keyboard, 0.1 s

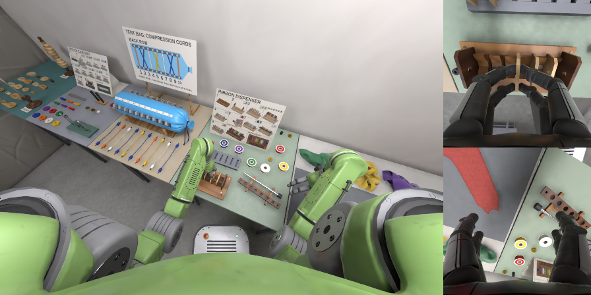R 385 663 202, 0 100 0, -100 0 0, 126, tips 18 -74 147, 18 74 147, -18 74 147, -18 -74 147. L -81 747 317, -1 100 0, 93 1 -37, 1, tips 18 9 145, 18 -8 145, -18 -8 145, -18 8 146. Base. Head 0 57. Camera 829, 0 84 54, 100 0 0

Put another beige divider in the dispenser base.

L> d1 f2 x1
